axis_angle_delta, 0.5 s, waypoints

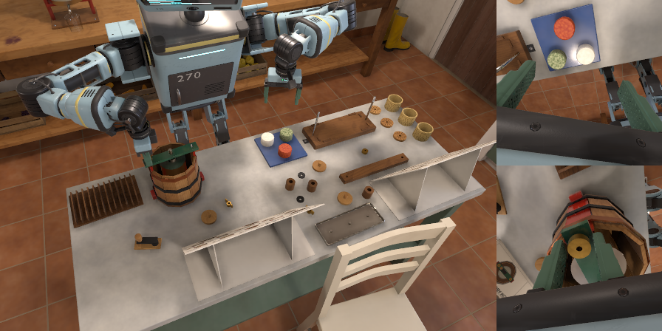R 400 -284 219, 0 0 -100, -100 9 0, 33. L 367 220 298, 0 0 -100, -42 -91 0, 100. Base. Camera 1199 -272 1094, -58 26 -78, 38 93 3

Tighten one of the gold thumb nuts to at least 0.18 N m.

right position: 0.2 0.0 0.0; rotation: 0.00 0.00 1.00 65.6
left position: 0.0 0.0 0.0
base: 0.1 -0.1 0.0
